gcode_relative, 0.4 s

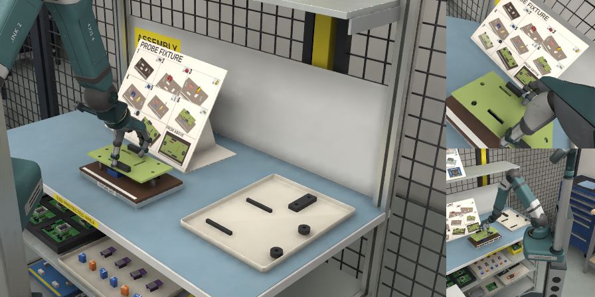R 488 -216 932, 7 10 -99, 78 -63 -1, 81, tips 14 -6 125, 23 103 124, 4 78 124. Base. Camera -906 -447 1608, 91 -1 -42, 0 -100 1

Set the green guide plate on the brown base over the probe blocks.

G91 G1 X-1.1 Y-0.8 Z-1.1 A1.1 B-0.2 C-1.9 S66.0
